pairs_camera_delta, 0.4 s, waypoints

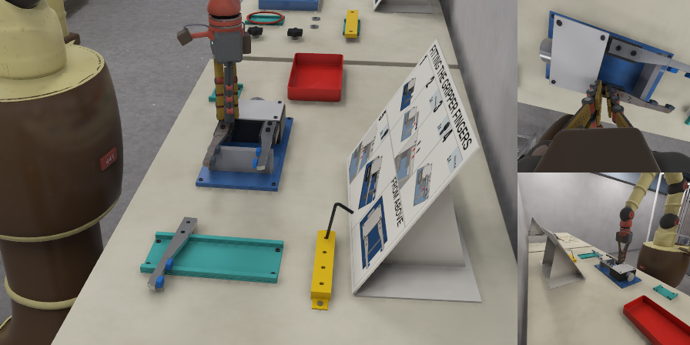R -62 -123 1411, 1 87 50, 19 49 -85, 8. Base. Camera 691, -1 -86 -50

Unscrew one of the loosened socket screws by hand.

position x=-2 y=-1 z=+2 rotation rx=+0.0 ry=-29.9 rz=-17.0 grip=-2 | base forward=+0 left=+0 turn_left=+0.0
